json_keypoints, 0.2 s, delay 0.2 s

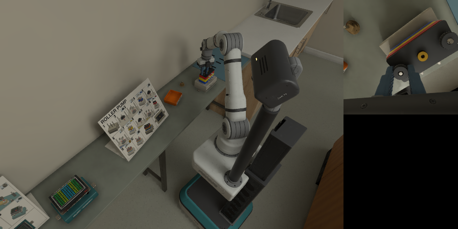R 542 -328 1022, 0 0 -100, -39 -92 0, 24. Base. Camera -185 663 1947, 48 -44 -75, -68 -73 0
{"arm": {"points": [541.6, -327.5, 1141.6, 550.4, -307.6, 1021.5, 533.1, -348.6, 1021.6]}, "base": [0.0, 0.0, 0.000]}

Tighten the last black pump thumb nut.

{"arm": {"points": [541.7, -327.8, 1141.4, 552.6, -302.8, 1021.3, 531.1, -353.8, 1021.5]}, "base": [0.1, 0.0, 0.000]}
